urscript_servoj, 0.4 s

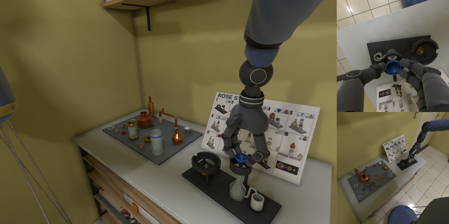R joints 96 79 -117 107 -66 -5 47, 591 -608 182, 5 3 -100, 34 94 5, 32, tips 0 -28 176, 15 27 178, -15 26 178. Torso joints 842. Base. Camera 102 -747 535, 68 62 -38, 65 -75 -5
servoj([1.6740, 1.3823, -2.0379, 1.8751, -1.1594, -0.0860, 0.8177])
rq_move(202)
set_thumb([0.000, -0.028, 0.176])
set_index([0.015, 0.027, 0.178])
set_middle([-0.015, 0.026, 0.178])
set_torso([0.842])
set_base([0.000, 0.000, 0.0000])

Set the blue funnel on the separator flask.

servoj([1.6740, 1.3813, -2.0375, 1.8745, -1.1598, -0.0857, 0.8183])
rq_move(203)
set_thumb([0.000, -0.029, 0.176])
set_index([0.015, 0.026, 0.178])
set_middle([-0.015, 0.025, 0.178])
set_base([0.000, 0.000, 0.0001])
